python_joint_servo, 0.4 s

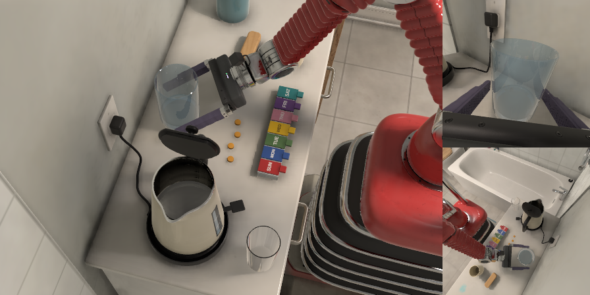R joints 10 30 127 129 52 19, 659 51 47, 80 47 -37, 50 -86 -1, 123. Camera 365 727 1135, 13 -48 -87, -97 -25 0
arm.servo_j([0.183, 0.525, 2.216, 2.259, 0.905, 0.337])
arm.gripper.move(0.123)

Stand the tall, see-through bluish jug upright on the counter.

arm.servo_j([0.320, 0.332, 2.372, 2.087, 0.930, 0.415])
